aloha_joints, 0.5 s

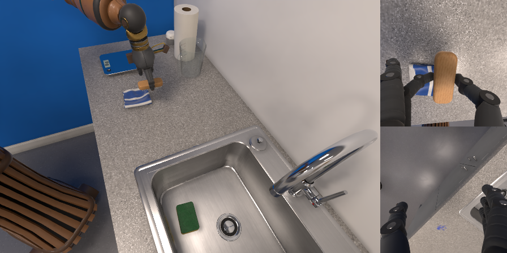R joints 54 0 62 0 -115 -90, 699 -237 1137, 0 0 -100, 0 100 0, 126, tips 0 -75 145, 23 74 147, 0 74 147, -23 74 147. L joints -8 61 103 -122 81 -37, 446 509 1008, 13 0 -99, 66 -75 8, 31, tips 0 26 145, 23 -83 144, 0 -23 146, -23 -83 144. Torso joints 928. Camera 766 8 1507, -16 58 -80, 93 35 6
[-0.143, 1.066, 1.804, -2.123, 1.417, -0.643, 0.24, 0.000, 0.026, 0.145, 0.023, -0.083, 0.144, 0.000, -0.023, 0.146, -0.023, -0.083, 0.144, 0.935, 0.001, 1.075, 0.000, -2.011, -1.572, 1.00, 0.000, -0.075, 0.145, 0.023, 0.074, 0.147, 0.000, 0.074, 0.147, -0.023, 0.074, 0.147, 0.928]

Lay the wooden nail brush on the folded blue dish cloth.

[-0.548, 1.433, 1.940, -1.962, 0.992, -0.466, 0.13, 0.000, 0.012, 0.141, 0.023, -0.088, 0.140, 0.000, -0.003, 0.139, -0.023, -0.088, 0.140, 0.935, 0.001, 1.074, 0.000, -2.009, -1.573, 1.00, 0.000, -0.075, 0.145, 0.023, 0.074, 0.147, 0.000, 0.074, 0.147, -0.023, 0.074, 0.147, 0.928]
